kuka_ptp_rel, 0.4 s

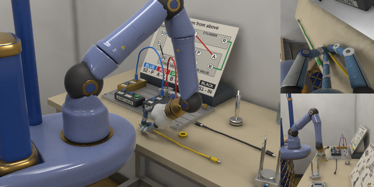R joints 2 47 -10 127 62 61 4, 337 125 23, -25 75 -62, 19 -59 -79, 6, tips 0 -8 144, 12 3 145, -12 3 145. Torso joints 580. Base. Camera -334 -1049 731, 44 80 -40, 87 -48 0

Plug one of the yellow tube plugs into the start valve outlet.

PTP_REL {A1 -14.90, A2 -16.43, A3 0.81, A4 6.85, A5 -4.00, A6 -9.68, A7 14.12}
GRIP(0.0)
